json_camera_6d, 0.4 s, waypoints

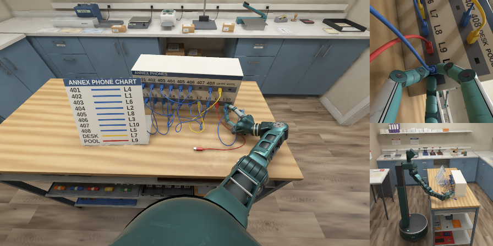R 219 -71 733, -55 -68 49, 59 -73 -35, 13, tips 0 -11 153, 15 9 154, -14 8 153. Base. Head 0 50. Camera 573, 0 -64 -77
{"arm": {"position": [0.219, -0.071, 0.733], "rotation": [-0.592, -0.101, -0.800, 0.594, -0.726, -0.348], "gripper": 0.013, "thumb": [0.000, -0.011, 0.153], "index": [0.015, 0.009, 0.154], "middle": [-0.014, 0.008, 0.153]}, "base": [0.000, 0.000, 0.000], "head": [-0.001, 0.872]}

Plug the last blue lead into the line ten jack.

{"arm": {"position": [0.219, -0.074, 0.736], "rotation": [-0.590, -0.103, -0.801, 0.596, -0.724, -0.346], "gripper": 0.000, "thumb": [0.000, -0.006, 0.151], "index": [0.000, 0.000, 0.146], "middle": [-0.014, 0.008, 0.153]}, "base": [0.000, 0.000, 0.000], "head": [-0.001, 0.872]}
